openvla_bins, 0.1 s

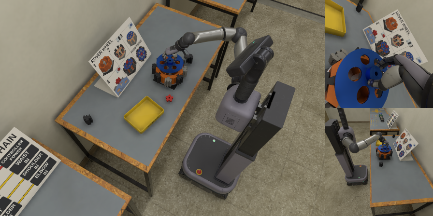R 47 -292 1484, 0 50 87, -99 -9 5, 36, tips 13 15 105, 20 63 105, 5 63 105, -8 35 47. Base. Camera 2104, 1 -50 -87

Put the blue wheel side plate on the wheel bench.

138 116 133 128 127 127 66 128 128 128 128 128 128 128 128 128 128 128 128 128 128 128
